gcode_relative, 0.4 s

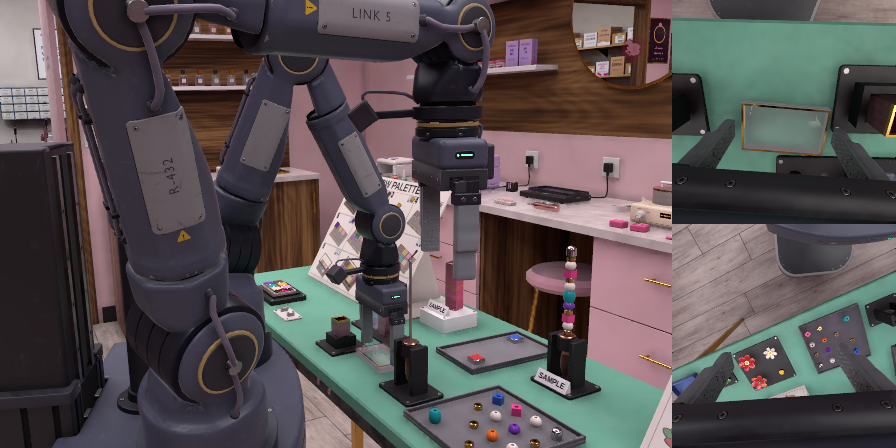R 323 -206 292, 0 0 -100, 0 100 0, 110. L 330 198 26, 0 -1 -100, -27 96 -1, 103. Base. Camera 134 -828 451, 12 97 -19, 99 -12 -2

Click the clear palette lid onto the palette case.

T1 G91 G1 X0.2 Y0.3 Z0.0
T2 G91 G1 X0.4 Y-1.0 Z-6.7
